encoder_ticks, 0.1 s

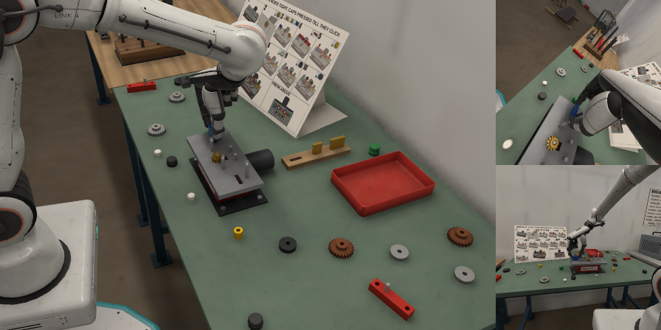R joints -15 11 107 19 78 -126, 481 254 105, -1 0 -100, -19 98 0, 19, tips 21 38 177, 22 93 178, 9 64 89, -15 61 79, -32 59 72. Torso joints 392. Base. Camera 358 -676 755, 17 75 -64, 98 -22 0
1877,2172,3263,2264,2941,611,19,21,38,177,22,93,178,9,64,89,-15,61,79,-32,59,72,392,0,0,2048

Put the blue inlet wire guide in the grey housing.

1876,2172,3264,2264,2940,611,5,21,42,176,22,90,177,9,63,89,-15,62,79,-31,59,72,392,0,0,2048
